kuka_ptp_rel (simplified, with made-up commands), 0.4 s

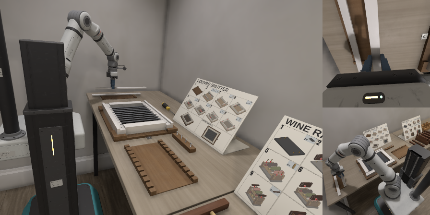R joints 47 27 101 1 52 43, 424 -384 99, 1 0 -100, -100 1 -1, 24. Torso joints 429. Base. Camera -984 -58 445, 83 -45 -32, -45 -89 9

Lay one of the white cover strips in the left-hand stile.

PTP_REL {A1 6.18, A2 -3.87, A3 2.38, A4 -0.34, A5 1.68, A6 3.65}
GRIP(0.0)
